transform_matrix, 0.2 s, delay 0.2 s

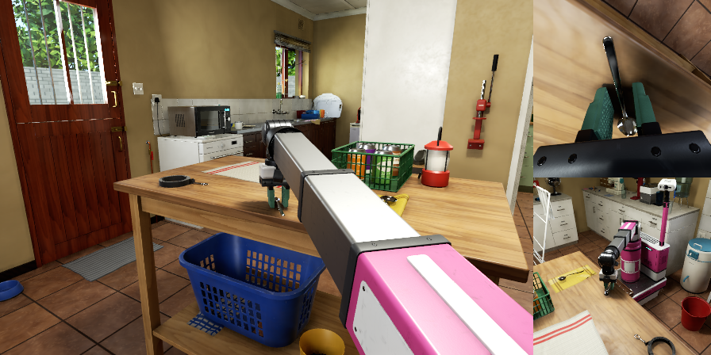R 608 634 920, 0 0 -100, -66 75 0, 26. Camera -114 213 1186, 82 52 -23, 53 -85 -1
matrix: -0.748 -0.664 -0.003 0.608 -0.664 0.748 -0.005 0.634 0.006 -0.002 -1.000 0.920; gripper: 0.026

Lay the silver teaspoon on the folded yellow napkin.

matrix: -0.748 -0.664 0.002 0.609 -0.664 0.748 0.001 0.634 -0.003 -0.001 -1.000 0.912; gripper: 0.000
